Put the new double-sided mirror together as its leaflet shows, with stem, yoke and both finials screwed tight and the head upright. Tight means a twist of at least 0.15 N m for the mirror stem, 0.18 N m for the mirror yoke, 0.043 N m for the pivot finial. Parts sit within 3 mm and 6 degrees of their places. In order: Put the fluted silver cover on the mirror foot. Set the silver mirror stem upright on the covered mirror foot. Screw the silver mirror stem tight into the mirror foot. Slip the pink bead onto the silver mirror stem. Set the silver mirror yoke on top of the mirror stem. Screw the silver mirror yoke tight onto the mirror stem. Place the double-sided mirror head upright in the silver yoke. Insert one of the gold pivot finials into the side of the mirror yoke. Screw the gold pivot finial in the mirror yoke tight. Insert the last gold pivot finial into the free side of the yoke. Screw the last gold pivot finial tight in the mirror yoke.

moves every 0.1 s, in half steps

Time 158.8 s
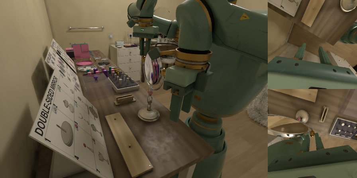C527 R516544419500600500416500555019e505499489 L533558320500600501573500568045e595523289

R502498500500402500500
R502498500498402500500
R502500500498402500500
R500500502500404500500
R500498502500402500500
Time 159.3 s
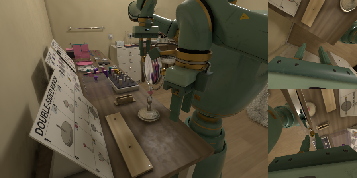C527 R516544419500600500406500465019e506497490 L533558320500600501573500568045e595523289

R502504500500414500500
R502512500500442500500
R500516500500466500500
R500512500500484500500
R502506500
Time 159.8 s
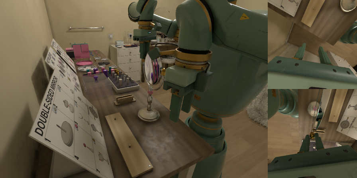C527 R516547419501600500428500431019e506497490 L533558320500600501573500568045e595523289

hold
hold
hold
R500500500500500500481
hold
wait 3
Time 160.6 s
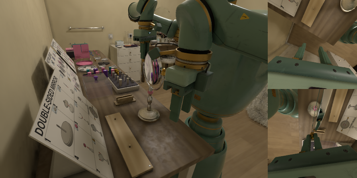C527 R516547419500600500428500431012e506497490 L533558320500600501573500568045e595523289

hold
R500500500500524500500
R500500500500568500500
R500500500500596500500
R500500500500604500500
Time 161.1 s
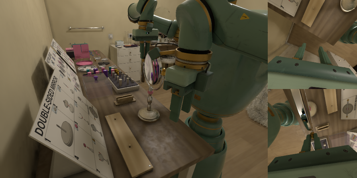C527 R516547419500600500403500478012e505498490 L533558320500600501573500568045e595523289

R500500500500606500500
R500500500500606500500
R500500502500606500500
R500500502500606500500
R502500502500606500500
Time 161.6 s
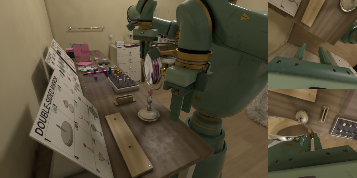C527 R516547418500600499430500571012e504502489 L533558320500600501573500568045e595523289

R502500502500604500500
R502500502500604500500
R502500502500606500500
R502500502500608500500
R502500502500606500500e498506498
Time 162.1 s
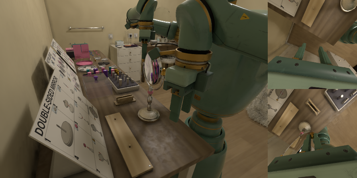C527 R516547418499600500522501597012e503506489 L533558320500600501573500568045e595523289

R502500502500604500500
R502500502500606498500
R500500500500606498500
R500500500500606500500
R502500500500606500500
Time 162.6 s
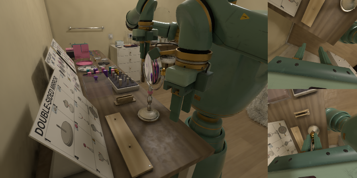C527 R516547419500600500594500533012e502510488 L533558320500600501573500568045e595523289

R502500500500604500500
R502500500500582500514
R502500500500538500507
hold
hold
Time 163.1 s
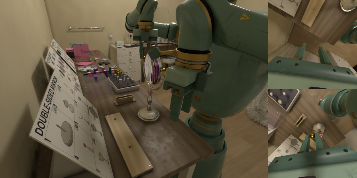C527 R516547419500600500599500486019e501513487 L533558320500600501573500568045e595523289

R500494500500492500500
R500484500500476500500
R502482500500450500500
R502488500500418500500
R500492500500400500500
